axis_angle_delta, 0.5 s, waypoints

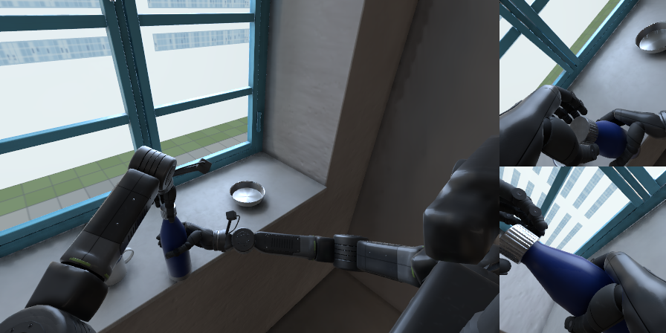R 600 80 139, 10 99 -2, 100 -10 0, 49, tips 14 7 125, 21 75 125, 4 69 126, -13 73 122, -28 96 107. L 596 51 254, 0 0 -100, -94 35 0, 48, tips 16 -15 125, 21 -78 126, 4 -78 126, -12 -78 122, -27 -80 109. Camera 63 248 726, 63 -56 -53, -65 -76 2

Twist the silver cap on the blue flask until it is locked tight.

right position: 0.8 -0.6 0.0; rotation: 0.02 -0.02 -1.00 15.7; gripper: 3.5; thumb: -0.1 2.4 -0.1; index: 0.0 -1.4 -0.2; middle: 0.0 -0.5 -0.2; ring: 0.0 -0.7 -0.2; little: 0.0 -0.2 0.1
left position: 0.1 -0.1 0.1; rotation: 0.00 0.00 1.00 36.2; gripper: 4.8; thumb: 0.1 0.0 0.0; index: 0.0 0.0 0.0; middle: 0.0 0.0 0.0; ring: 0.0 0.0 0.0; little: 0.0 0.0 0.0
